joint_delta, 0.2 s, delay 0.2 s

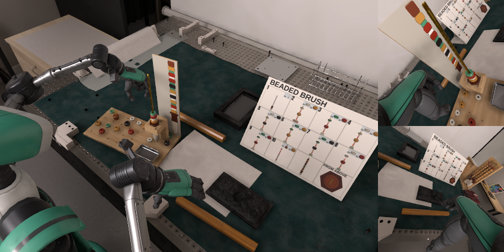R joints 97 92 -43 140 -94 102 -114, 382 -311 1033, 0 0 -100, 92 -38 0, 96, tips 15 -12 123, 21 106 124, 4 106 125, -13 107 122, -28 104 102. L joints 104 40 -66 94 73 -81 28, 611 104 1009, 0 0 -100, -92 40 0, 23, tips 15 -20 125, 15 -72 125, 6 -43 74, -10 -40 66, -21 -39 59. Torso joints 154. Base. Camera 116 -598 1706, 52 47 -72, 66 -75 -1

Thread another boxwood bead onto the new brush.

R497501497501498497500500 L397545480519496614392499t500499500i500499500m501500500r500500500l500500501 T501 B500500500
